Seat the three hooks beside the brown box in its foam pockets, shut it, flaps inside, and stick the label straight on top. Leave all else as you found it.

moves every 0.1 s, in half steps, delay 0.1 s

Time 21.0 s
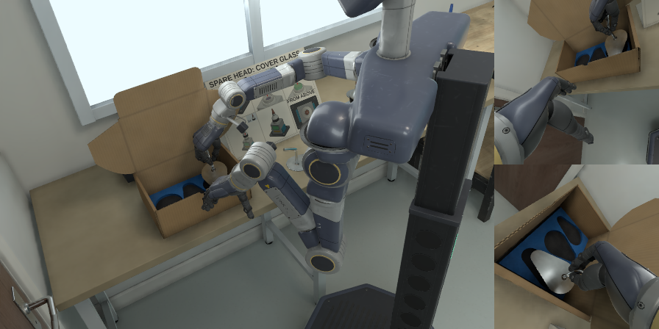C539 R447714529497598521414508449000t516539624i524553626m506554625r490543556l478542551e537659573 L468702458500600500586500449096t515512623i521394624m504394625r487393622l472396602e527715427

R501516488499482502500
R502518494500494500500
R505514494
R507506490
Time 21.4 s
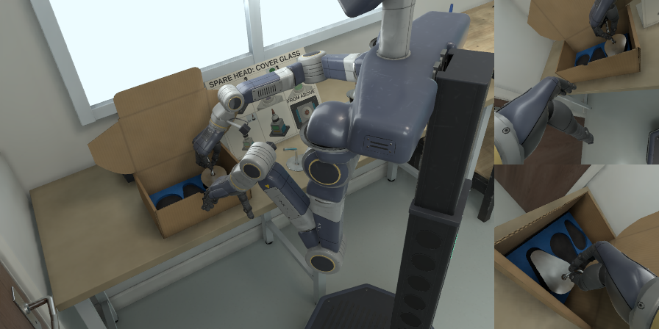C539 R446718527494598520421508439000t516539624i524553626m506554625r490543556l478542551e537662571 L468702458500600500586500449096t515512623i521394624m504394625r487393622l472396602e527715427

R511502485
R512500484
R506506495
R501512508
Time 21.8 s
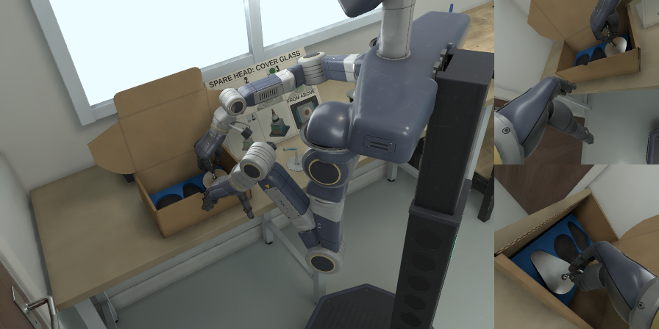C539 R448719524494598520421508439000t516539624i524553626m506554625r490543556l478542551e537663571 L468702458500600500586500449096t515512623i521394624m504394625r487393622l472396602e527715427

R499514512e502502501
R499512509
R496506502
R491500496
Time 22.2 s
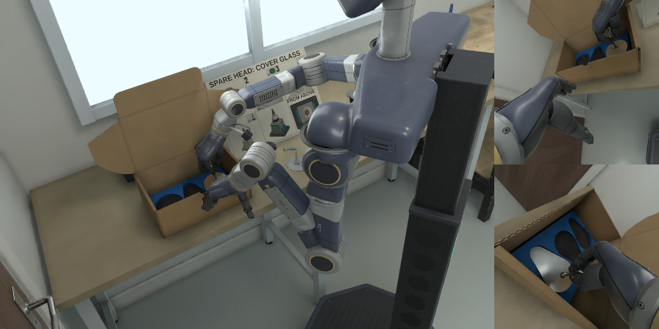C539 R447722526494598520421508439000t515539624i524552626m506554625r490543556l478542551e537664571 L468702458500600500586500449096t515512623i521394624m504394625r487393622l472396602e527715428

R492500497
R497502500
R503504507
R506506509
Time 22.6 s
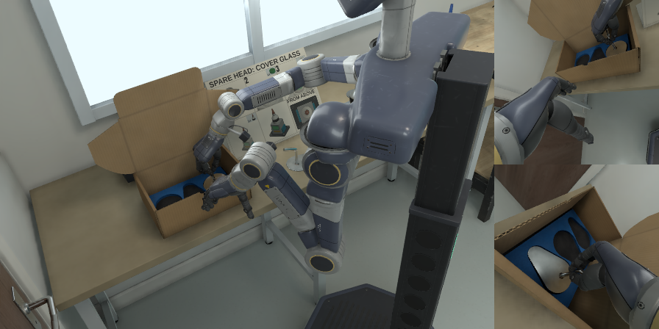C539 R446723526494598520421508439000t515539624i524552626m506554625r490543556l478542551e536664570 L468702458500600500586500449096t515512623i521394624m504394625r487393622l472396602e527715428

R505504506t500505498i499499499m500499498r500499501l500499501
R503500502t500495500i501508500m500507500r500499504l500499503
Rt500489501i500512500m500512500r501496507l501497506
Rt500488501i500513500m500512500r500498508l501498507
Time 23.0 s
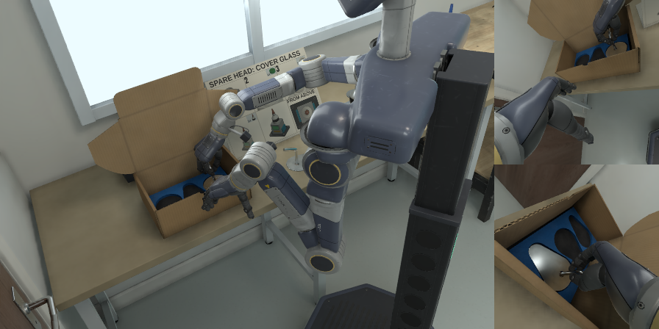C539 R446724528494598520421507439002t515538624i524554625m506556625r490542557l478541552e537665571 L468702458500600500586500449096t515512623i521394624m504394625r487393622l472396602e527715428

Rt500490500i499509500m500507500l501499505
Rt500496500
Rt500499500r500500501l500500501
Rt500501500r500500501
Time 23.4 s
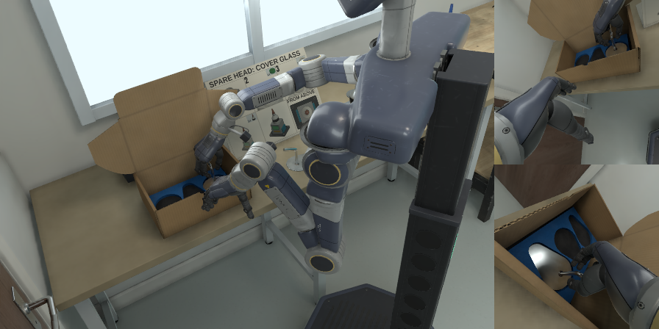C539 R446724528494598520421508439026t515526624i524567625m506567625r490540565l479539559e537665571 L468702458500600500586500449096t515512623i521394624m504394625r487393622l472396602e527715428

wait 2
R503478500t500499500i500501500m500501500
R503456500t500501500i500499500m501500500
R503436500t499500500e494468508
R506426499500502500500t500501500i500499500m500499500e495460511
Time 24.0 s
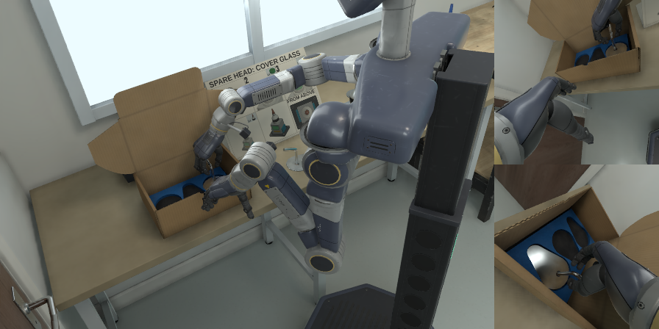C539 R446719528494598520421507439026t515526624i524567625m506568625r490540566l478539559e537663571 L468702458500600500586500449096t515512623i521394624m504394625r487393622l472396602e527715428

R518416503500512497500e503454517
R537414507499522494500e511450523
R555418515500536493500
R570426523500546493500t500499500
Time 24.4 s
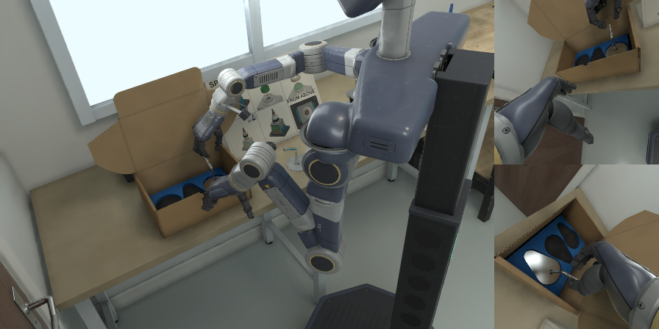C539 R450702529497598520416509446024t515527624i524566625m506567625r490540566l478539559e538653575 L467702458500600500586500449096t515512623i521394624m504394625r487393622l472396602e527715428

R573438528499552492500
R574452531497554493500
R570462536497554493500e537466524
R567472541497552493500 Le500500500
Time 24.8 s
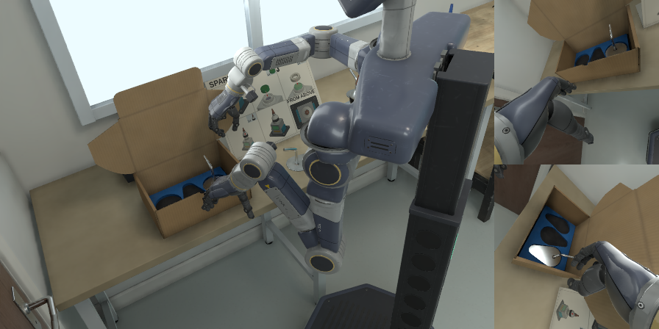C539 R466688534509598518403512480025t515527624i524566625m506567625r490540566l478539559e546645582 L468702458500600500586500449096t515512623i521394624m504394625r487393622l472396602e527715428

R563480543498552496500
R562486547498554496500
R560492551498554496500
R556496555498552499500
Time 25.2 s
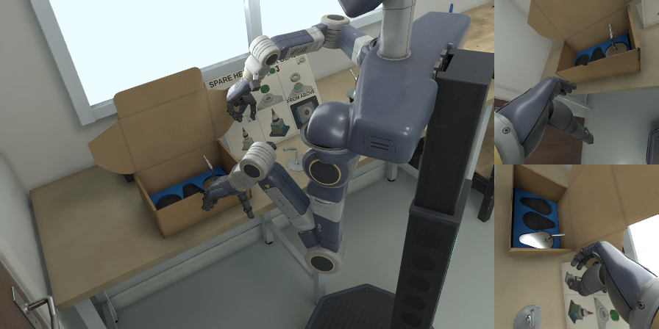C539 R480684544517598510403515520025t515526624i524566625m506567625r490540566l478539559e555640586 L468702458500600500586500449096t515512623i521394624m504394625r487393622l472396602e527715428

R555502557498552499500
R554508559498554499500e543500512
R553510560500554500500e543498512
R553512563500552500500e547502510
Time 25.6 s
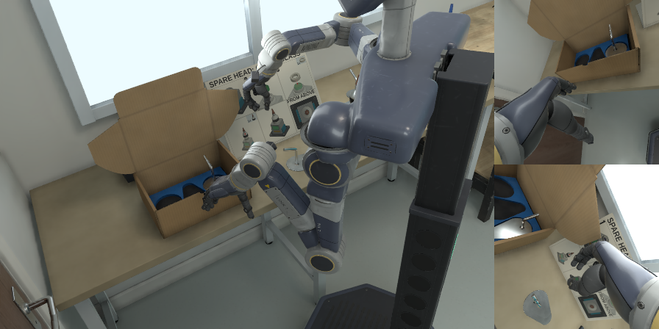C539 R492684556520598500419516556025t515526624i524566625m506567625r490540566l478539559e565640590 L468702458500600500586500449096t515512623i521394624m504394625r487393622l472396602e527715428

R555514564500552500500
R555516567500552500500
R557518568500552500500e554506504
R557520568502552501500e553482501
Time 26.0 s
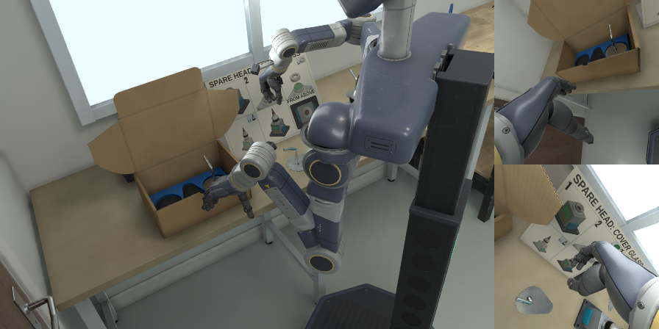C539 R504687571517598492448516584025t515526624i524566625m506567625r490540566l478539559e577642591 L468702458500600500586500449096t515512623i521394624m504394625r487393622l472396602e526715428

R558520569503552500500e552480500
R562520572503552500500e548498498
R562520575503552502500e551512495
R564522576503552502500e549512494
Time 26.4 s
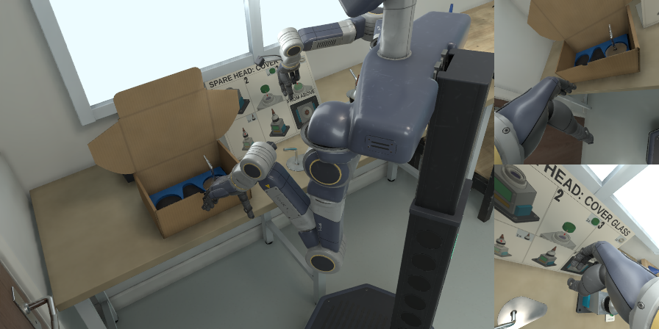C539 R517692586513598487485515598025t515526624i524566625m506567625r490540566l478539559e589640591 L468702458500600500586500449096t515512623i521394624m504394625r487393622l472396602e527715428

R568520576503552502500
R573520577504552501500
R575520577504554501500e540514489
R577518578504554501500e537506490
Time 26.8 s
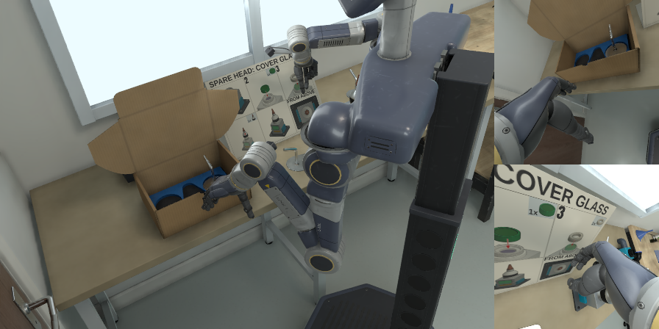C539 R534698606504599485529513595025t515526624i524566625m506567625r490540566l478539559e603644589 L468702459500600500586500449096t515512623i521394624m504394625r487393622l472396602e527715428

R582516581504552501500e535506489
R583516583504550501500e534512487
R586516582504550501500e528512488
R589518579506550502500e521508491
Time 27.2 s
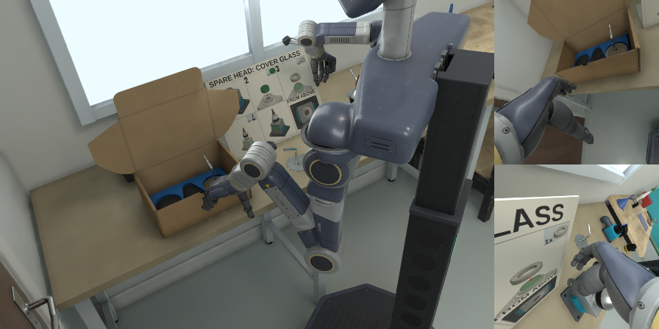C539 R549701622499599487560511579025t515526624i524566625m506567625r490540566l478539559e609646587 L468702459500600500586500449096t515512623i521394624m504394625r487393622l472396602e527715428

R589516579507550500500e511506495
R587514580506548499500e501508498
R587516578506546499500e494508501
R587518575507544497500e484508505
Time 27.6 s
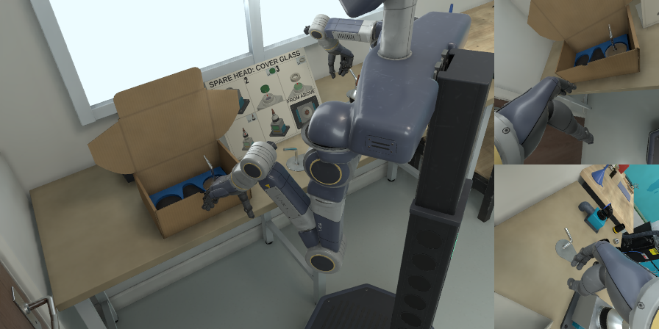C539 R571706643494599492588509547025t515526624i524566625m506567625r490540566l478539559e612648585 L468702459500600500586500449096t515512623i521394624m504394625r487393622l472396602e527715428

R578518566507540497500e473508510
R563518553506532499500e470510511
R543520536506522499500e474510508
R525520520503512500500
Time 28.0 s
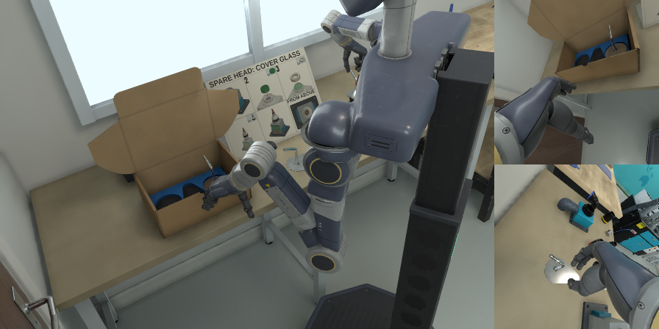C539 R586710656493600497597507523025t515526624i524566625m506567625r490540566l478539559e608649587 L468702459500600500586500449096t515512623i521394624m504394625r487393622l472396602e527715427

R511510508503506500500
hold
hold
hold
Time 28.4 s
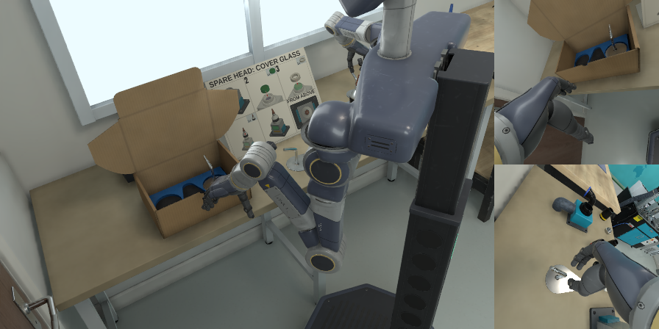C539 R589713659493600499598507517025t515526624i524566625m506567625r490540566l478539559e605651587 L468702459500600500586500449096t515512623i521394624m504394625r487393622l472396602e527715428

hold
hold
R498498496
hold
hold
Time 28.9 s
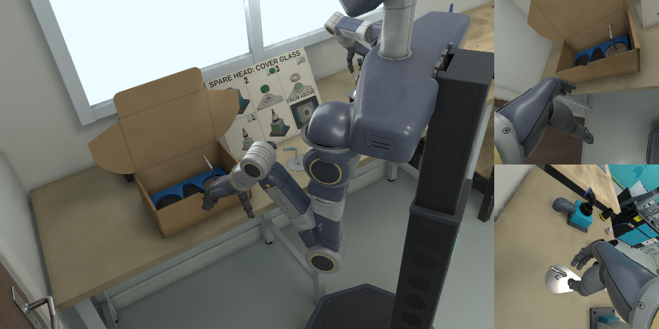C539 R589713659493600499598507517025t515526624i524566625m506567625r490540566l478539559e605651587 L468702459500600500586500449096t515512623i521394624m504394625r487393622l472396602e527715428

R500498497
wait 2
R501512498500498500500
R501530498
R502544497500498500500
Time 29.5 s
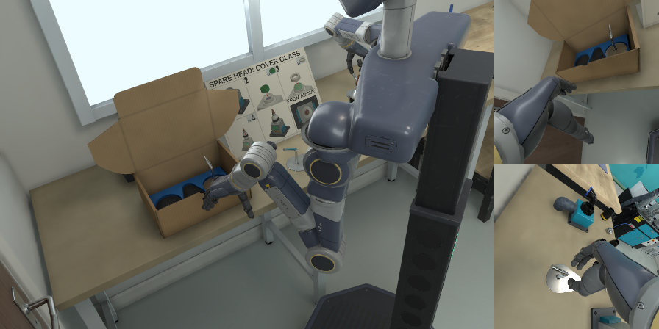C539 R589715659493600499598507518025t515526624i524566625m506567625r490540566l478539559e605651587 L468702459500600500586500449096t515512623i521394624m504394625r487393622l472396602e527715428

R503546500500498500500
R501542498500498500500
R501532498500498500500
R502516497500498500500
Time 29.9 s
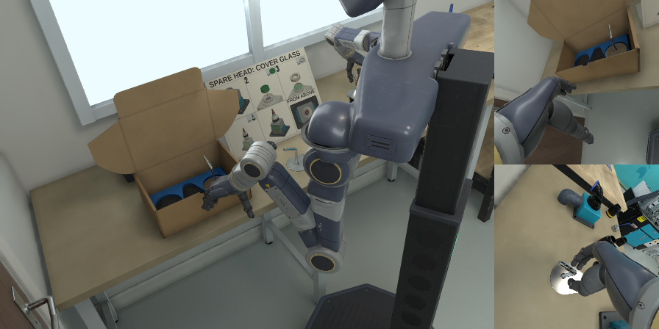C539 R589725660493600498598507520025t515526624i524566625m506567625r490540566l478539559e603656587 L468702459500600500586500449096t515512623i521394624m504394625r487393622l472396602e527715428

R502502497
R501498496
Rt500504500i500496500m500496500
Rt500505500i500495500
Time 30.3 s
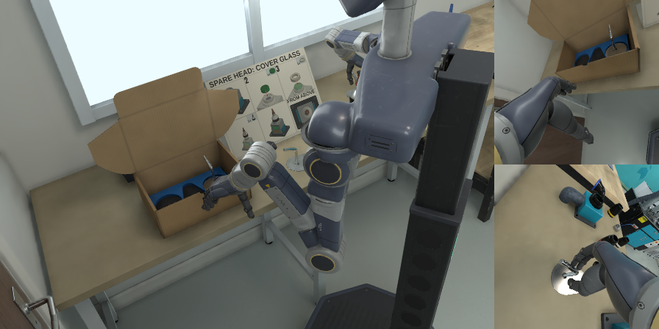C539 R589727660493600498598507520025t515526624i524566625m506567625r490540566l478539559e603658587 L468702459500600500586500449096t515512623i521394624m504394625r487393622l472396602e527715428

Ri500495500m500495500
Rt500504500i500495500m500495500
Rt500504500i500495500m500495500
Rt500504500i500495500m500495500
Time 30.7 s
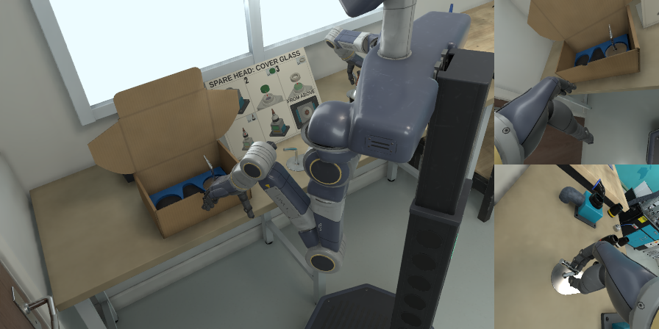C539 R589727660493600498598507520013t515532624i524560625m506560625r490540566l478539559e603658587 L468702459500600500586500449096t515512623i521394624m504394625r487393622l472396602e527715428

Rt500504500i500495500m500495500
Rt500504500i500495500m500495500
Rt500499500i500494500m500495500
Rt500501500i500496500m500499500
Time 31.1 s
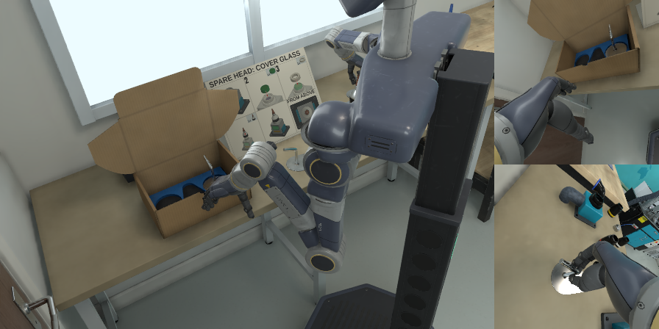C539 R589727660493600498598507520004t515535625i524553626m506555626r490540566l478539559e603658587 L468702459500600500586500449096t515512623i521394624m504394625r487393622l472396602e527715428

Rt500505499i499498499m500498499r500500499
Rt501511497i499498498m500497498r500500497l501501498
Rt501510497l501501497
Rt501510497i499497499m500496498r500500497
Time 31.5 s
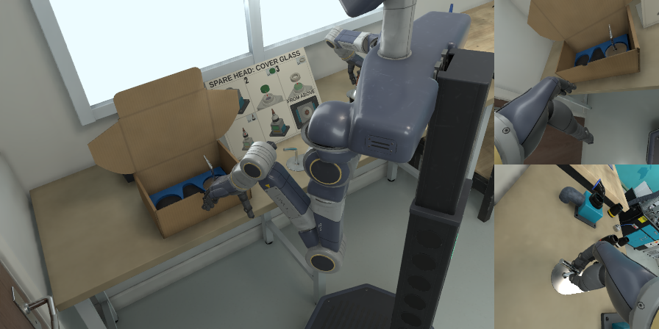C539 R589727660493600498598507520002t515537624i523553625m506554625r490540564l479539557e603658587 L468702459500600500586500449096t515512623i521394624m504394625r487393622l472396602e527715428

R501494498i499496499m500495498r500500497l501500498
R501480498t500508498l501500498
R501464498r500500497l500500498
R501448496e512468504
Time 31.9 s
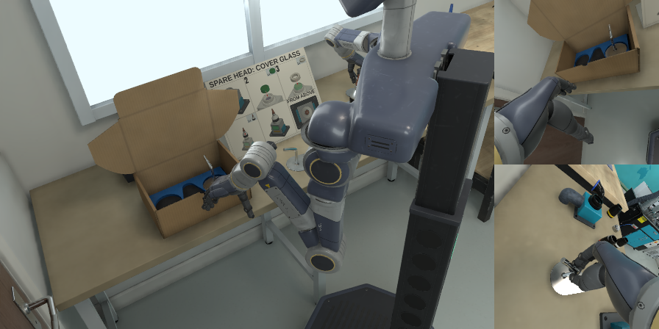C539 R589724660493600498598507520002t515537624i523552625m507555626r490540561l479540555e603657587 L468702459500600500586500449096t515512623i521394624m504394625r487393622l472396602e527715428

R501438496t500509497m499494497r500501497l500500498
R502444497t501510496m499493496l500501498
R500458497t501511496i499495498m499492496r500501498
R500476497r500501498l500501498
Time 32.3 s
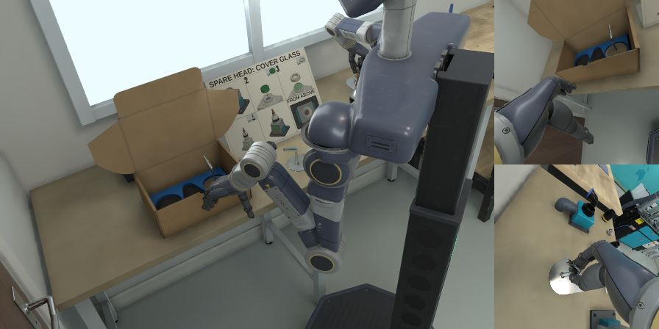C539 R590713660493600498598507520001t515538624i523552625m506555626r490541558l478540553e606651587 L468702459500600500586500449096t515512623i521394624m504394625r487393622l472396602e526715428

hold
Rl500501499
Rr500501499
R498494496
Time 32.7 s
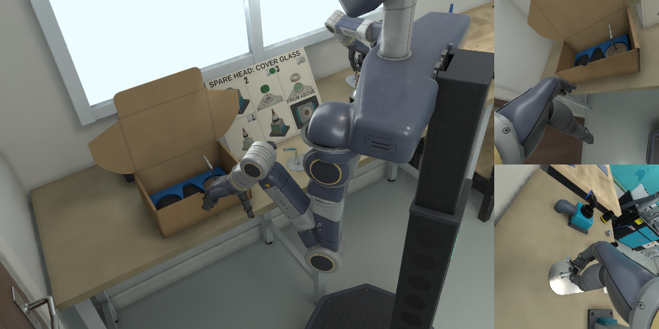C539 R589712660493600498598507520000t515538624i524552625m506554626r490542557l478541551e606650587 L468702459500600500586500449096t515512623i521394624m504394625r487393622l472396602e526715428

R494480491500494500500
R488462486500488500500
R474448474500476500500
R462440460500464500500
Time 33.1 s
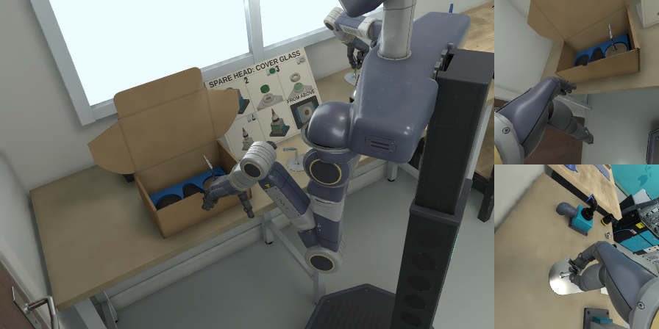C539 R587707658494600498596507527000t515538624i524552625m506554626r490542556l478542551e608648587 L468702459500600500586500449096t515512623i521394624m504394625r487393622l472396602e526715428

R449436448500454500500e541468485
R440436439499448502500e535468486
R435440436499448502500e532470486
R435444433499448502500e524474488
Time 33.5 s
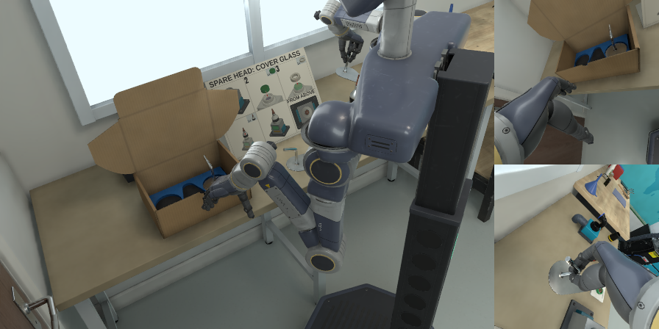C539 R575693647494600496580507559000t515538624i524552625m506554626r490542556l478542551e617642583 L468702459500600500586500449096t515512623i521394624m504394625r487393622l472396602e527715428

R434448430499448502500e517476490
R434452428499448502500e510474493
R433456425498450499500i499497499m499492496r499501499
R433458422500452500500
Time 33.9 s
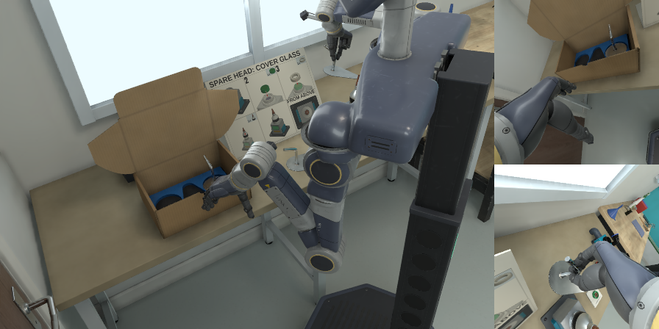C539 R561683631497600494551507585000t515538624i524552625m506554626r490542556l478542551e621636581 L468702459500600500586500449096t515512623i521394624m504394625r487393622l472396602e526715428

R433460422499452502500e493484503
R434464420497454500500e485482507
R434468418497458500500e480484510
R435470416499460502500e473488513
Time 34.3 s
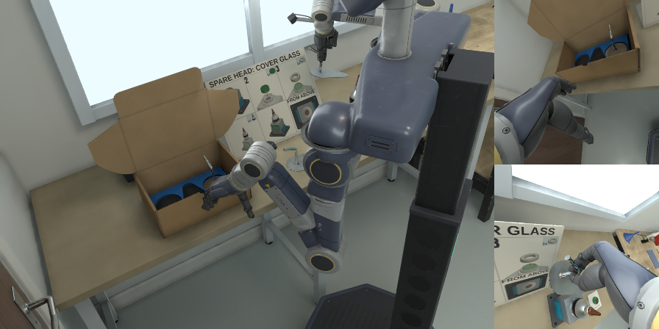C539 R546675614499600493518507598000t515538624i524552625m506554626r489543556l478542551e620632582 L468702459500600500586500449096t515512623i521394624m504394625r487393622l472396602e527715428

R435474416500460500500e464488516
R435476416500460500500e460490518
R436478414499462502500e453488518
R436480414499464502500e445484517
